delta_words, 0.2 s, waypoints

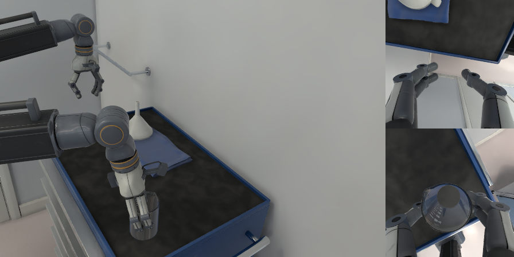R -62 539 521, 26 96 4, 18 0 -98, 65, tips 0 -46 145, 12 36 147, -12 37 147. L -346 483 1038, -1 100 -1, -72 -1 -69, 45, tips 0 31 146, 12 -30 147, -12 -30 146. Camera 603, 5 50 87, 99 -10 0

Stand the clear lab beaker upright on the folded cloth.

R up 1 close 17t500516499i500492499m500492499 L right 0 open 1t500500499i500500500m500499501
